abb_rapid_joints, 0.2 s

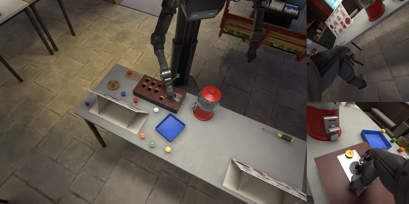R joints -1 20 -4 84 30 -52 13, 454 -260 862, -12 30 -95, 97 -15 -17, 29, tips 13 10 91, 13 67 90, 5 37 62, -9 34 55, -18 33 50. L joints -50 65 7 114 48 -22 5, 306 375 953, 0 0 -100, -94 35 0, 33, tips 13 -8 92, 13 -70 93, 5 -37 62, -8 -34 55, -18 -33 50. Torso joints 940. Base. Camera 1244 -587 2090, -53 11 -84, 21 98 0
T_ROB_R: MoveAbsJ [-1.0,19.6,-4.1,83.9,29.5,-52.3,13.2], vmax, fine, tool0;
T_ROB_R: g_MoveTo 29.4;
T_ROB_R: Set_thumb [12.8,9.9,91.1];
T_ROB_R: Set_index [13.2,66.9,90.1];
T_ROB_R: Set_middle [5.1,36.9,62.3];
T_ROB_R: Set_ring [-8.5,33.7,55.1];
T_ROB_R: Set_little [-18.0,32.9,49.7];
T_ROB_L: MoveAbsJ [-50.3,65.1,6.8,114.2,48.2,-21.7,5.0], vmax, fine, tool0;
T_ROB_L: g_MoveTo 32.9;
T_ROB_L: Set_thumb [12.6,-8.1,92.0];
T_ROB_L: Set_index [12.5,-70.4,92.6];
T_ROB_L: Set_middle [4.7,-37.0,62.1];
T_ROB_L: Set_ring [-8.2,-33.7,55.3];
T_ROB_L: Set_little [-18.1,-32.9,50.3];
Set_torso [940.4];
Set_base [0.0,0.0,0.0];

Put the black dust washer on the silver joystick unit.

T_ROB_R: MoveAbsJ [-0.6,19.6,-4.2,83.3,29.8,-52.6,13.1], vmax, fine, tool0;
T_ROB_R: g_MoveTo 34.8;
T_ROB_R: Set_thumb [11.9,9.9,91.0];
T_ROB_R: Set_index [11.1,77.7,93.3];
T_ROB_R: Set_middle [5.1,36.9,62.5];
T_ROB_R: Set_little [-17.4,32.8,49.0];
T_ROB_L: MoveAbsJ [-50.0,65.2,6.7,114.3,48.2,-21.9,5.1], vmax, fine, tool0;
T_ROB_L: g_MoveTo 33.1;
T_ROB_L: Set_thumb [12.4,-8.5,91.8];
T_ROB_L: Set_index [12.5,-69.6,92.2];
T_ROB_L: Set_middle [4.7,-37.0,61.7];
T_ROB_L: Set_ring [-8.2,-33.8,54.8];
T_ROB_L: Set_little [-18.0,-32.9,50.3];
Set_base [0.1,-0.1,0.0];
